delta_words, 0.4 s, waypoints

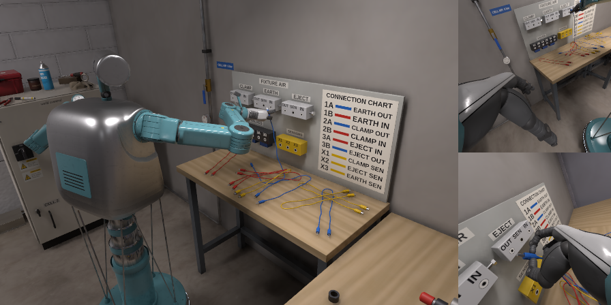R 164 470 1451, 57 34 75, 79 4 -61, 0, tips 16 34 107, 26 54 107, 6 45 63. L -664 559 1592, 24 91 -35, -83 0 -56, 96, tips 15 12 123, 21 -106 124, 4 -106 125. Base. Camera 790, -2 41 91, 100 6 0

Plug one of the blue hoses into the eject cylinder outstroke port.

R right 35 up 28 away 12 tipnear 1 cw 10 tipleft 2 open 1t505507496i494495496m500500500
